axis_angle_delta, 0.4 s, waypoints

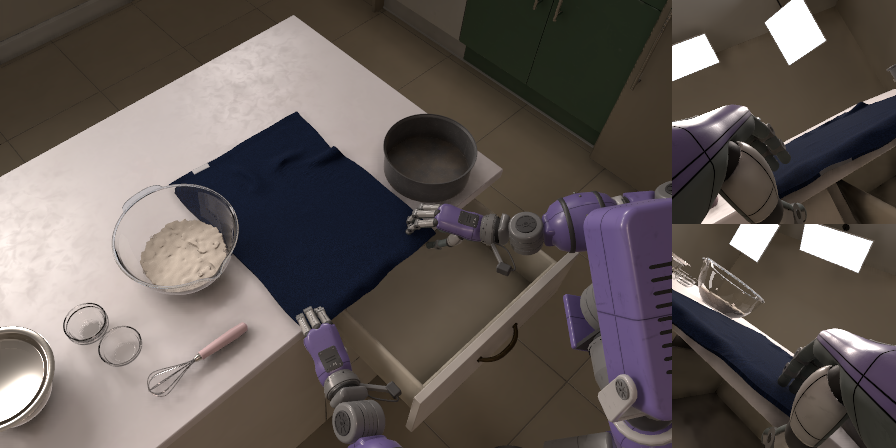R 361 -462 895, 60 -15 -78, 75 -23 62, 47, tips 15 17 124, 21 78 125, 4 79 125, -12 78 121. L 564 -229 908, 25 -67 -70, -40 58 -71, 45, tips 15 -17 124, 21 -77 125, 4 -77 125, -12 -78 121. Camera 510 310 2047, 3 -57 -82, -100 -5 0

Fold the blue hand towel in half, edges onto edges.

right position: -0.1 0.2 0.5; rotation: 0.48 0.87 0.11 0.3; gripper: 4.4; thumb: 0.0 0.0 0.0; index: 0.0 -0.2 0.0; middle: -0.1 -0.4 0.0; ring: 0.0 0.0 0.0
left position: 2.1 -2.0 -0.7; rotation: 0.29 -0.64 0.71 0.1; gripper: 4.5; thumb: 0.0 0.0 0.0; index: 0.0 0.0 0.0; ring: 0.0 0.0 0.0
